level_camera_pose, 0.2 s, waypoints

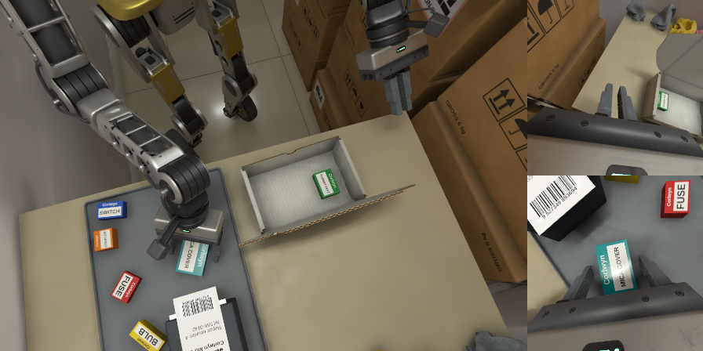R -135 621 17, -9 87 -49, -98 0 18, 81. L 264 509 282, 37 64 -67, -88 0 -48, 11. Base. Camera 642, 1 96 27, 100 -1 0
R466655254491587451402500518081 L566627320537564433412500452011 B500500500

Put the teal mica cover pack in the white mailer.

R466655254491587451402500518047
